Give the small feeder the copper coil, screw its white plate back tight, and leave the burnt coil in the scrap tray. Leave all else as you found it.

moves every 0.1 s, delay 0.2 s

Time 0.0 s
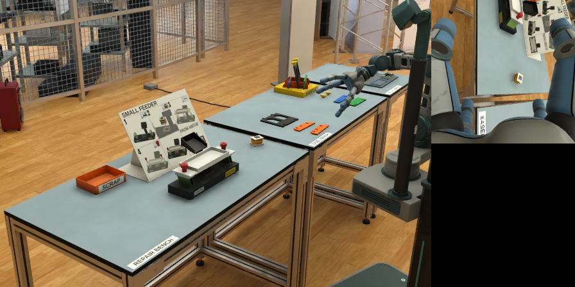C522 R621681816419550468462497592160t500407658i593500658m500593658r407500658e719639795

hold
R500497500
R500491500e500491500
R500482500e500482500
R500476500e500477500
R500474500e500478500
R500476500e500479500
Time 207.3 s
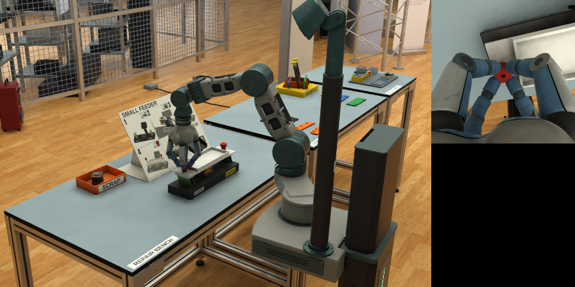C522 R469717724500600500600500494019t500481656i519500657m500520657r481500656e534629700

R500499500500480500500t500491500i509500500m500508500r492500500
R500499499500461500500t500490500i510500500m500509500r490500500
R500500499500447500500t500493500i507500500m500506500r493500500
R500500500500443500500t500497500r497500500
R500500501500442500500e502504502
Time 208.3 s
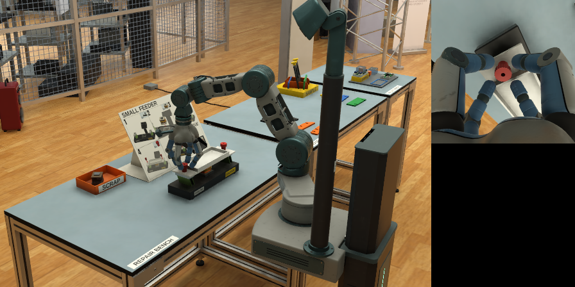C522 R470716724500600500514500599042t500469657i530500657m500530657r469500657e535630701

R500500500500442500500e501504502
R500500500500442500500
R500500500500442500500
R500500500500442500500
R500500500500442499500
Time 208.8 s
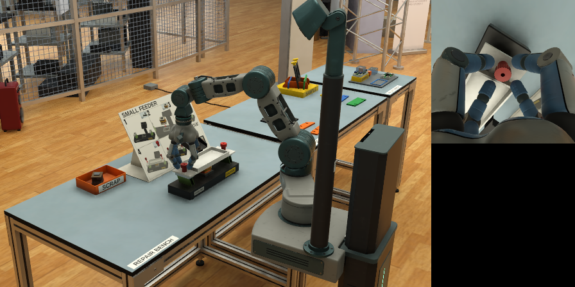C522 R470716724499600500420499560042t500469657i530500657m500530657r469500657e535631701

R500500500500442500500
R500500500500442500500
R500500500501442500500e502504500
R500500500501442500500
R500500499500443500500
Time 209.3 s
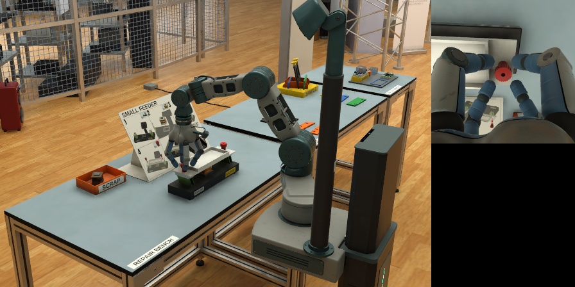C522 R470716724500600499409500459042t500469657i530500657m500530657r469500657e536632702

R500500499500455500500
R500500500500477500500
hold
hold
hold
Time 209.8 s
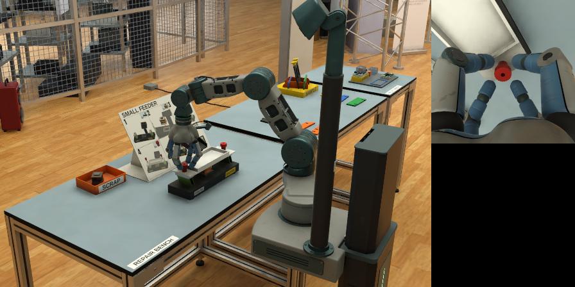C522 R470716724500600500460500409042t500469657i530500657m500530657r469500657e536632702

R500501500500501500500t500510500i489500500m500489500r511500500
R500501500500502500500
R500502500500504500500t500511500i488500500m500489500r511500500
R500501500500509500500t500503499i493500498m500494498r506500498
R500501500500525500500t500516491i475500485m500475485r525500485
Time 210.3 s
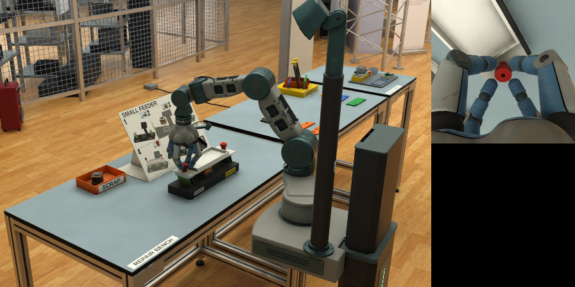C522 R470717724500600500458500409025t500478657i522500657m500522657r478500657e536632702

R500501500500541500500t500529479i456500464m500456464r544500464
R500500500500550500500t500536471i449500449m500449449r551500449
R500500500500552500500t500535473m500450450r550500450e500501500
R500499500500552500500t500534474r550500451
R500499500500551500500
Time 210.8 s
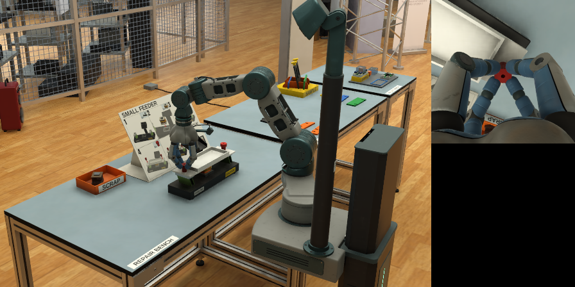C522 R470717724500600500413500451018t500481655i519500656m500519656r481500656e535632702

R500499500500552500500
R500499500500552500500
R500499500500552500500
R500499500500552500500e499502501
R500499500500551500500
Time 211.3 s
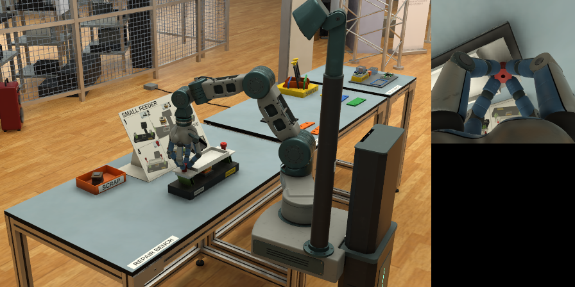C522 R470717724499600500409499542018t500481655i519500656m500519656r481500656e535631701

R500499500500551500500
R500499500499552500500
R500499500499552500500
R500499500500552500500
R500499500500552500500
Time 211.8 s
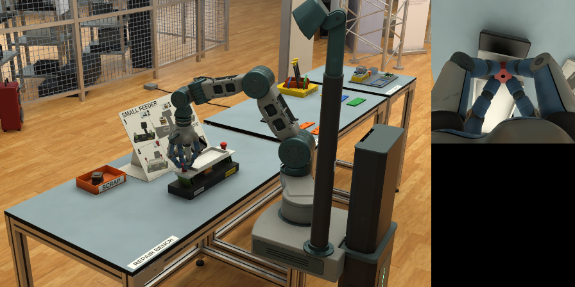C522 R469717724500600500482500598018t500481655i519500656m500519656r481500656e535631701

R500499500500552500500
R500499500500551500500
R500499500500551500500e500502501
R500499500500548500500
R500499500500531501500
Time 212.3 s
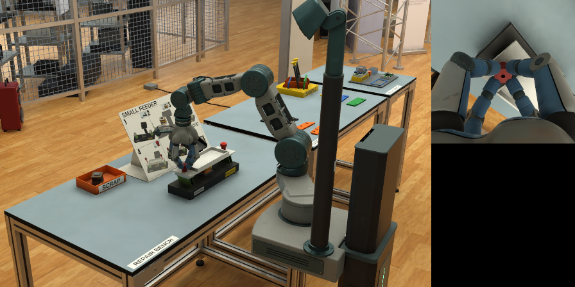C522 R469717724501600501569499573018t500482655i519500656m500519656r481500656e534630701

R500499500500513501500
hold
hold
hold
Rt500533475
